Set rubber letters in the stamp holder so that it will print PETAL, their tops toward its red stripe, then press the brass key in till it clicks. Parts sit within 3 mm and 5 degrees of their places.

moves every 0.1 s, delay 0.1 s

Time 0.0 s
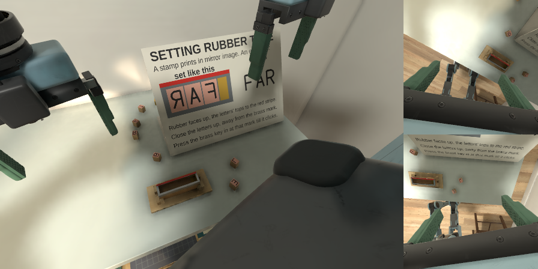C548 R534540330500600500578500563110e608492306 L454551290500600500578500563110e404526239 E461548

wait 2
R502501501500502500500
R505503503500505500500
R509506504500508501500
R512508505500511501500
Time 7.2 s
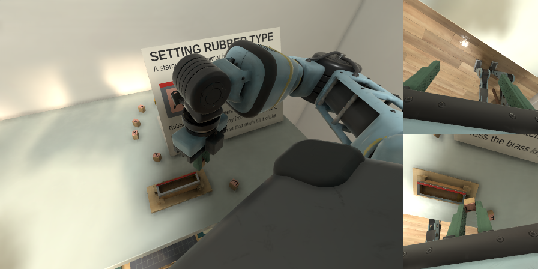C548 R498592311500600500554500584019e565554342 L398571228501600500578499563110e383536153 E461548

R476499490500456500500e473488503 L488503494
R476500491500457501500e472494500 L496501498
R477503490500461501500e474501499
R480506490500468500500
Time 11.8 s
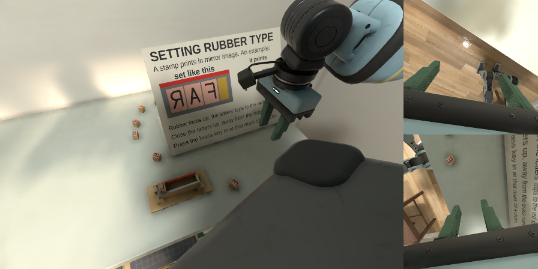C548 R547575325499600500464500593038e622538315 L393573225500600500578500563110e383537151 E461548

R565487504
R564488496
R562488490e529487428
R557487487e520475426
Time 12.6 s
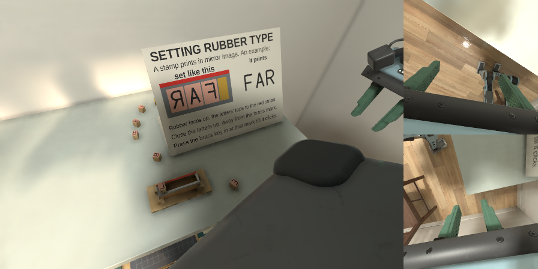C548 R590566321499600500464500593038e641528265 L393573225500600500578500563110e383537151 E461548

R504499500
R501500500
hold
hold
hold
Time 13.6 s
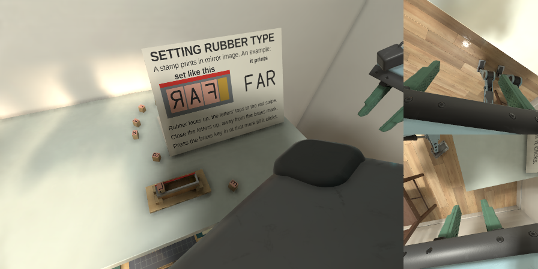C548 R591566320500600500464500593038e642528264 L393573225500600500578500563110e384537151 E461548

B490473523
B488469526
B487466528
B486465529
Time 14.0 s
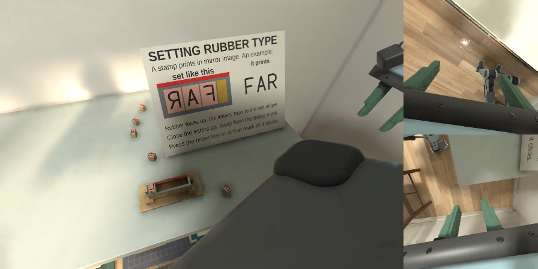C548 R591566320500600500464500593038e643528266 L393573225500600500578500563110e386537150 E461548

B485464530
B485463530
B486463530
B487465529
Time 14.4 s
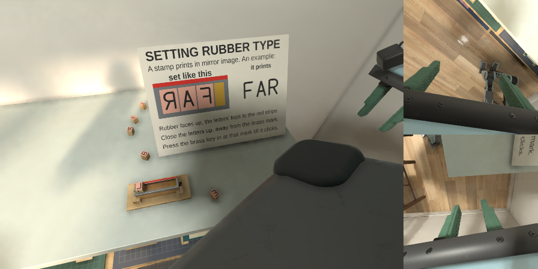C548 R591566321500600500464500593038e643528267 L393573225500600500578500563110e386537150 E461548

B487467528
B488470525
B489474522
B491478519
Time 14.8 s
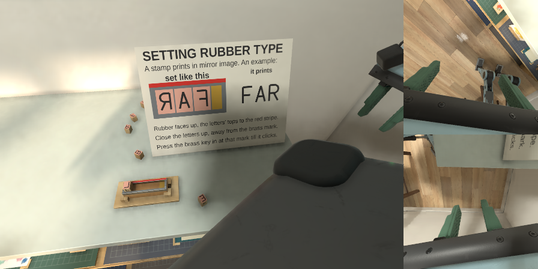C548 R591566321500600500464500593038e642528266 L393573225500600500578500563110e385537150 E461548

B493482515
B495487510
B497493506
hold
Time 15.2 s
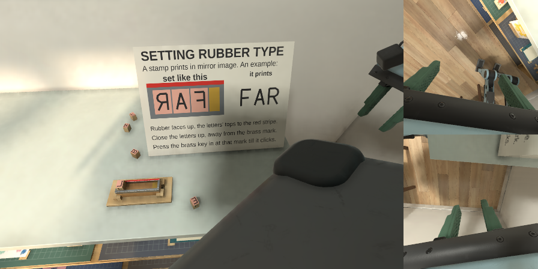C548 R591566320500600500464500593038e641528265 L393573225500600500578500563110e383537151 E461548

hold
hold
hold
hold
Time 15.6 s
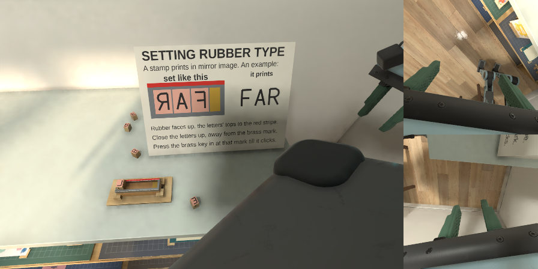C548 R591566320500600500464500593038e642528264 L393573225500600500578500563110e383537151 E461548

R498504516500508503500
R495509534501516506500
R495514551500523509500
R495516562500529511500e495505537
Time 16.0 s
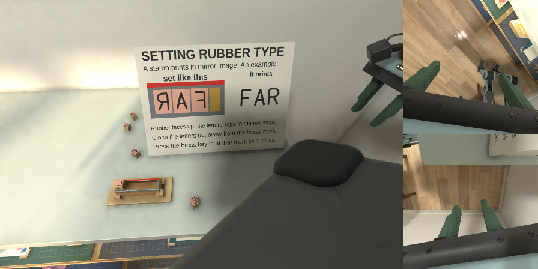C548 R590569330494600501479498598038e641528273 L393573225500600500578500563110e383537151 E461548

R494516566499532512500e492508542
R492515566498532512500e489509543
R491515566496531513500
R490515566495530513500
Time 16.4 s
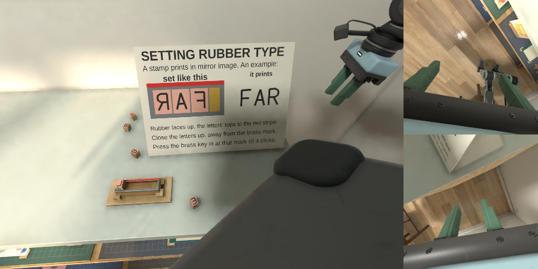C548 R587575358477597504525502597038e636531291 L393573225500600500578500563110e383537151 E461548

R485519563495527511500
R477523560496521509500
R466527552498512506500
R458529543500505502500
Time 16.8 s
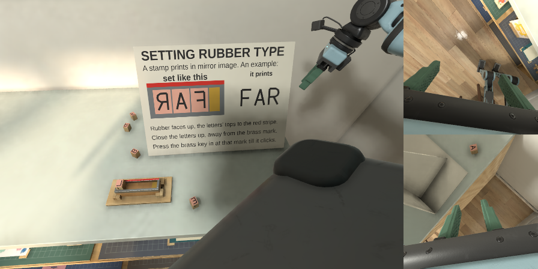C548 R579584385464593507555516582038e625538311 L393573225500600500578500563110e383537151 E461548

R455531536
R456531530
R466527521
R478521513
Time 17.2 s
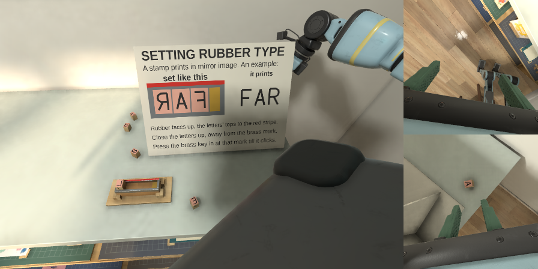C548 R562596398463593507557517580038e614544323 L393573225500600500578500563110e383537151 E461548

R489513507
R495508503
hold
hold
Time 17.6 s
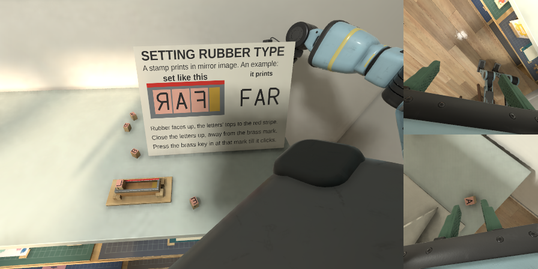C548 R556603402464593508557516580038e608548327 L393573225500600500578500563110e383537151 E461548

hold
R498504499
R497509498500499500500
R496512498
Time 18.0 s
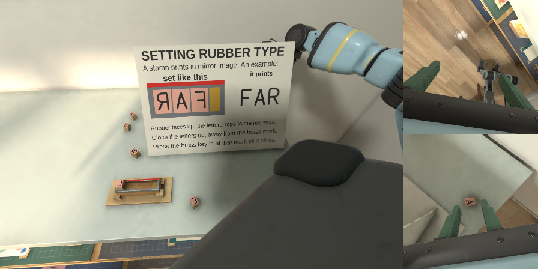C548 R555604401464593508557516581038e608548327 L393573225500600500578500563110e383537151 E461548

R496511499500500500490e498499502
R497509500500500500500
R498505501
hold
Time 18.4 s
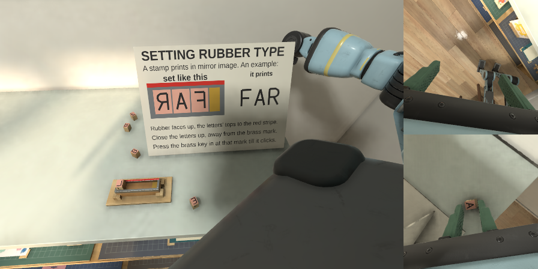C548 R554608401464593507557516581028e607548328 L393573225500600500578500563110e383537151 E461548

hold
R500500500500500500472
hold
hold
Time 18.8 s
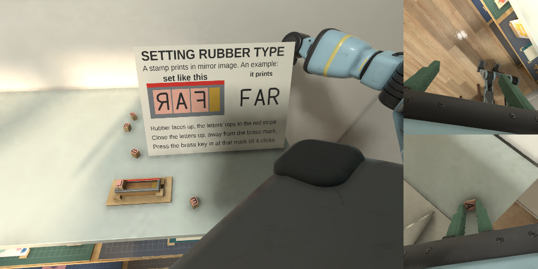C548 R554608401463593508557516581019e607548328 L393573225500600500578500563110e383537151 E461548

hold
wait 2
R507486498
R515470496500499500500
R526454493500497500500
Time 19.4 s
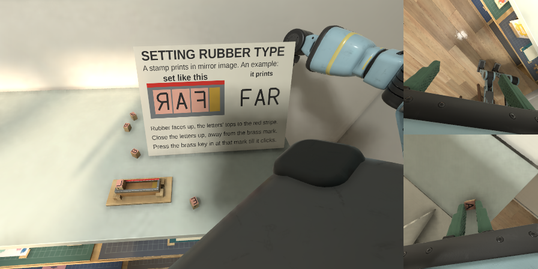C548 R557602400463593508556515581019e610546326 L393573225500600500578500563110e383537151 E461548

R534446488500495500500
R538443484501492499500
R537445480501489499500
R530448471501488499500
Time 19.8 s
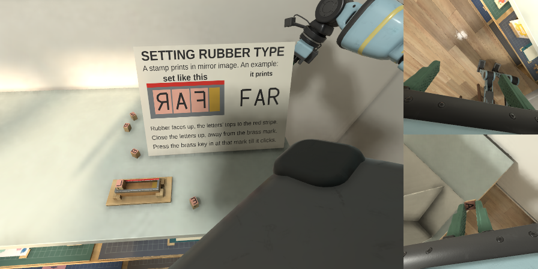C548 R572579394464593505547514587019e618541319 L393573225500600500578500563110e383537151 E461548

R521450460501488499500
R510457449501488499500
R500465441501488499500e523494470
R490473437501487499500
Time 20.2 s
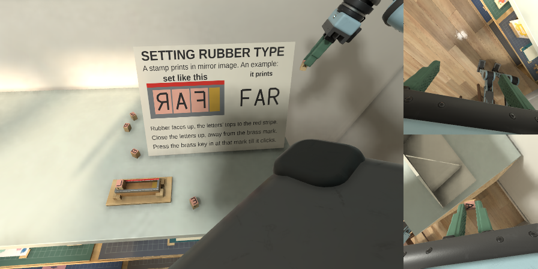C548 R578562377464593502534511594019e625537311 L393573225500600500578500563110e383537151 E461548

R481479437501487500500
R470486440500487500500
R461492445500488500500
R451499453500488500500e497504507
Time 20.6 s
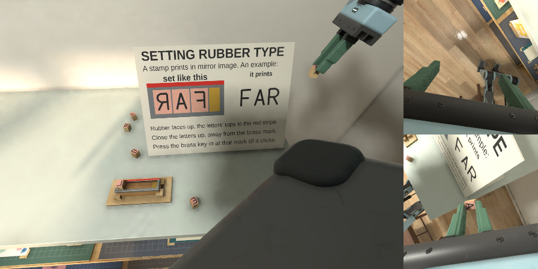C548 R566553348466594497514508599019e633535299 L393573225500600500578500563110e383537151 E461548

R444504458501488501500
R440509464501488501500
R439513468500490501500
R437515471500493501500
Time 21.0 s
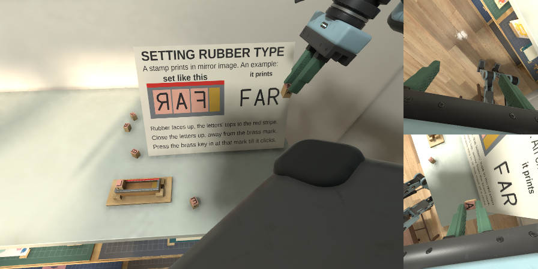C548 R542557332466594493498506600019e626537310 L393573225500600500578500563110e383537151 E461548

R436517473500496501500
R437519475
R437521476e444510544
R437524477e440510539
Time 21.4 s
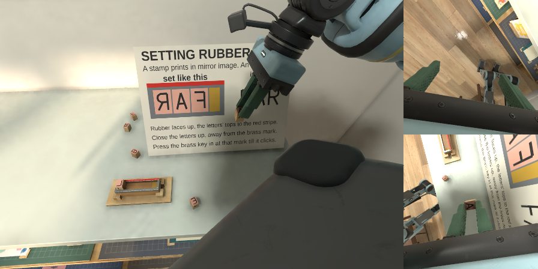C548 R515564321466594492494506600019e606540329 L393572225500600500578500563110e383537151 E461548

R438527477e436511533
R439529477e433514526
R440530479e434517520
R440530481e434517513
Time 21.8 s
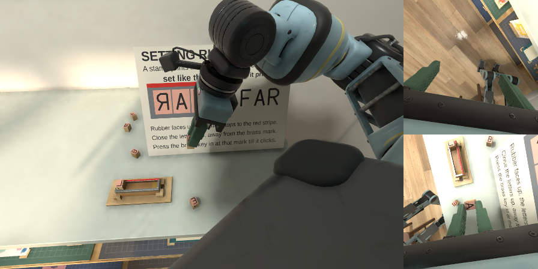C548 R489577312466594492494506600019e577546341 L393573225500600500578500563110e383537151 E461548

R439532483e435518507
R441533484e437518500
R446533485e446518496
R461530488
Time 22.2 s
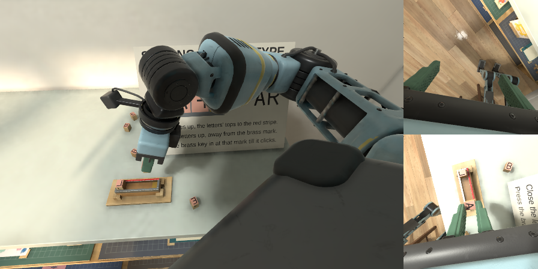C548 R467588306467594492494506600019e557552343 L393573225500600500578500563110e383537151 E461548

R475526493
R487518497
R494510498
hold
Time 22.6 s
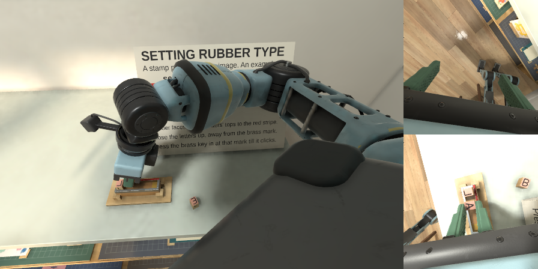C548 R457598303466594492494506600019e545558340 L393573225500600500578500563110e383537151 E461548

hold
hold
R500502500
R499503500499499499500
R498505500
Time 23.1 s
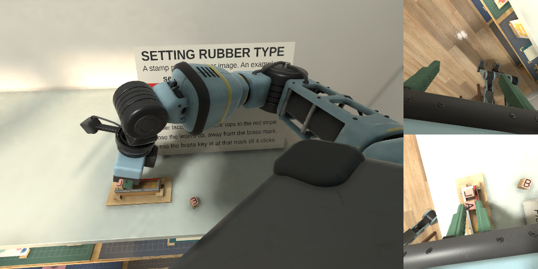C548 R457599303466594492494506600019e545559340 L393573225500600500578500563110e383537151 E461548

R497506499500500500500
R497507499
R497505500
R498503500
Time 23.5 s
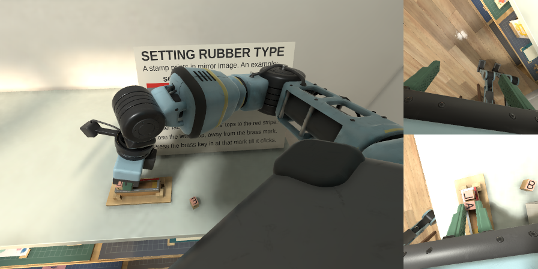C548 R456601303466594492494507600019e544560340 L393573225500600500578500563110e383537151 E461548

R498501499
hold
hold
R499501500500500500515
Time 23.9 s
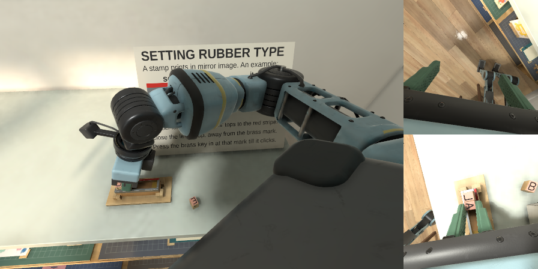C548 R456601303466594492494507600019e543560340 L393573225500600500578500563110e383537151 E461548

R499501500500500500510
hold
hold
hold
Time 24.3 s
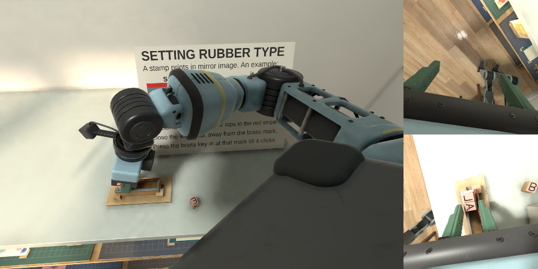C548 R455602303466594492494507600029e543560340 L393573225500600500578500563110e383537151 E461548

hold
R504490501
R507481502500500499500
R507476502501500494500
R505476501503500488500
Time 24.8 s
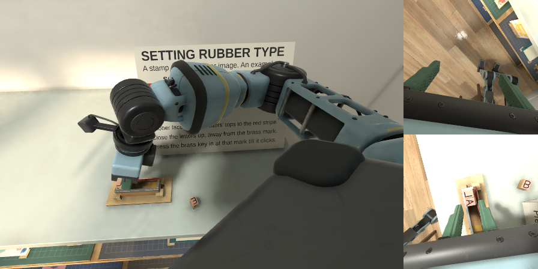C548 R457597303468594492494507600029e544558340 L393573225500600500578500563110e383537151 E461548

R501482500505499479500
R499490499507499474500
R499495499505499482500
hold
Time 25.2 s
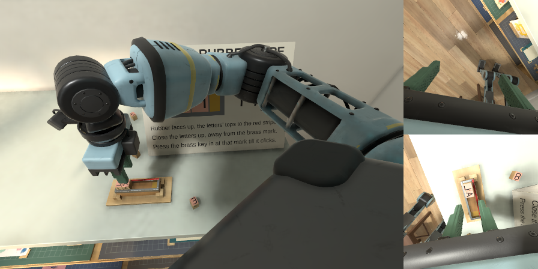C548 R458590303497600499494501600029e530549338 L393573225500600500578500563110e383537151 E461548

R501500501500500499500
hold
hold
hold
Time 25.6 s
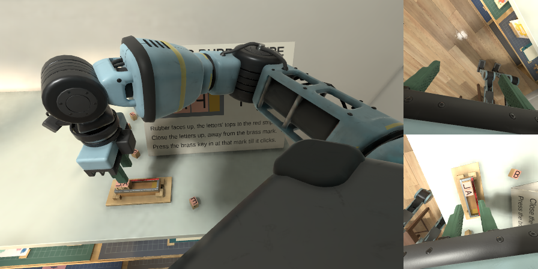C548 R458590303500600500494500600029e527547337 L393573225500600500578500563110e383537151 E461548

hold
E506500
E525499
E554499
E587498
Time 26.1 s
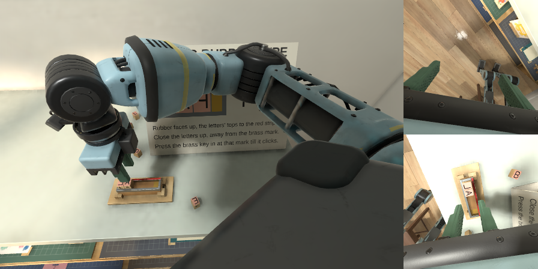C548 R462590305500600500499500600029e532547335 L393573231500600500581500559110e379537157 E464548

E616497
E639497
E653496
E657496
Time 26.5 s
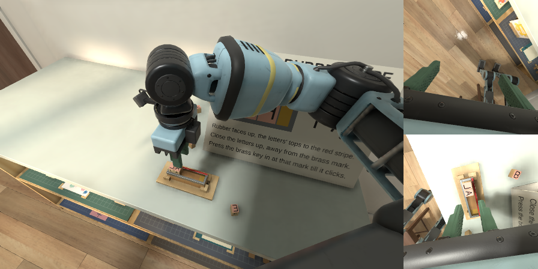C547 R502590315500600500547500588029e578548307 L406573283500600500599500513110e358537224 E493547

E651496
E636497
E612498
E581498
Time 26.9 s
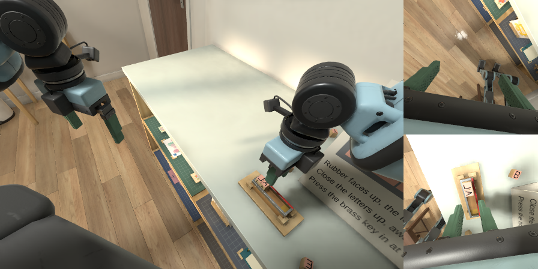C546 R552590297500600500590500543029e608548246 L455573329500600500587500451110e383537311 E529546

E546499
hold
hold
hold
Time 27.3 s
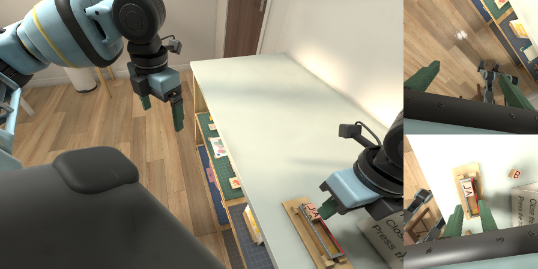C546 R565590285500600500597500522029e609548223 L477573337500600500575500434110e403537334 E542546

hold
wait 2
B500501499
B501504492
B503508480
